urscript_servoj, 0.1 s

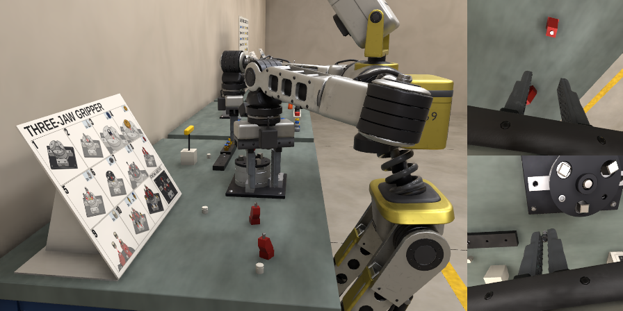R joints 92 28 -81 105 -86 100 -112, 404 -73 986, 0 0 -100, -16 99 0, 9. L joints 120 82 -108 134 -79 95 -20, 296 300 980, 0 0 -100, -95 -30 0, 36. Torso joints 380. Base. Camera 242 1135 1257, 13 -96 -26, -99 -13 0
servoj([1.6046, 0.4874, -1.4074, 1.8252, -1.4935, 1.7400, -1.9587]) # right
rq_move(235) # right
servoj([2.0950, 1.4357, -1.8911, 2.3467, -1.3799, 1.6630, -0.3557]) # left
rq_move(172) # left
set_torso([0.380])
set_base([0.000, 0.000, 0.0000])

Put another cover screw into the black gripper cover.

servoj([1.6044, 0.4445, -1.4030, 1.8239, -1.4930, 1.7431, -2.0740]) # right
rq_move(254) # right
